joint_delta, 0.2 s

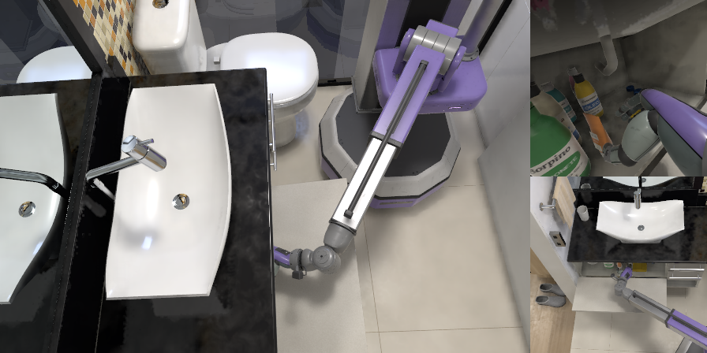R joints 31 82 248 -69 -66 151, 672 -586 87, 44 -70 -56, -80 -59 10, 52, tips 15 14 122, 21 81 123, 4 81 123, -13 82 119, -28 83 106. Torso joints 284. Camera 928 -479 1307, -42 -4 -91, 3 100 -6

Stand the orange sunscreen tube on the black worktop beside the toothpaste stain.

R510495524498511502492t500505499i500497500m500498500r500496500l500496501
